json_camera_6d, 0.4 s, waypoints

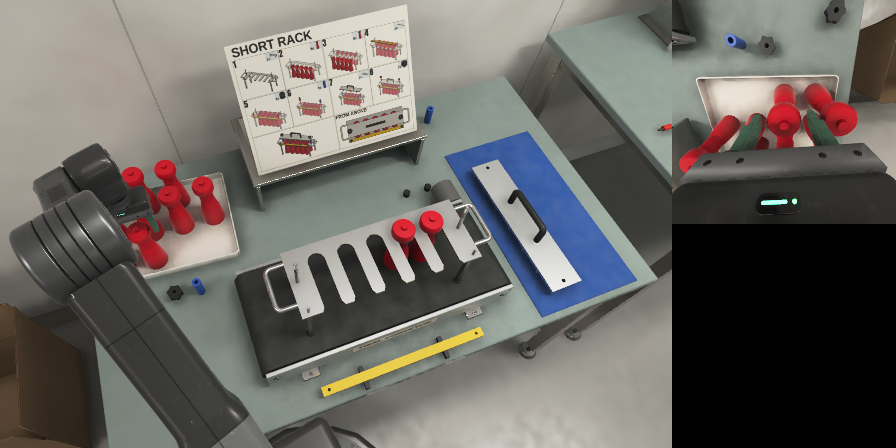R -434 16 1063, -1 50 86, -94 30 -18, 64. Base. Camera 1082, 1 -50 -87
{"arm": {"position": [-0.434, 0.016, 1.063], "rotation": [0.352, 0.810, -0.469, -0.936, 0.300, -0.184], "gripper": 0.064}, "base": [0.000, 0.000, 0.000]}

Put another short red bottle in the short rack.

{"arm": {"position": [-0.432, 0.017, 1.065], "rotation": [0.352, 0.810, -0.468, -0.936, 0.300, -0.185], "gripper": 0.064}, "base": [0.000, 0.000, 0.000]}
